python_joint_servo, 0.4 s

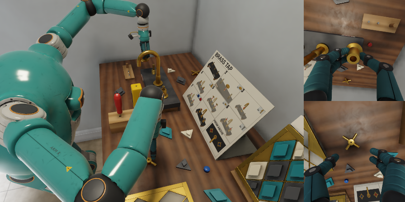R joints 87 76 -57 120 93 -93 -16, 431 -229 97, 0 0 -100, 17 99 0, 75, tips 0 -47 145, 12 45 146, -12 46 146. L joints 120 85 -92 96 -72 88 131, 507 338 177, 0 0 -100, -10 100 0, 22, tips 0 19 145, 12 -19 146, -12 -20 146. Torso joints 425. Base. Camera 348 -658 692, 15 74 -65, 98 -21 -2
right.servo_j([1.514, 1.319, -0.989, 2.090, 1.630, -1.617, -0.272])
right.gripper.move(0.075)
right.move_thumb(0.000, -0.047, 0.145)
right.move_index(0.012, 0.045, 0.146)
right.move_middle(-0.012, 0.046, 0.146)
left.servo_j([2.088, 1.485, -1.600, 1.680, -1.260, 1.528, 2.279])
left.gripper.move(0.022)
left.move_thumb(0.000, 0.019, 0.145)
left.move_index(0.012, -0.019, 0.146)
left.move_middle(-0.012, -0.020, 0.146)
torso.move(0.425)
base.move(0.000, 0.000, 0.000)

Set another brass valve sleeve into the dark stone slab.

right.gripper.move(0.076)
left.servo_j([2.089, 1.440, -1.603, 1.632, -1.262, 1.515, 2.489])
left.gripper.move(0.007)
left.move_thumb(0.000, 0.000, 0.137)
left.move_index(0.012, -0.003, 0.139)
left.move_middle(-0.012, -0.002, 0.139)
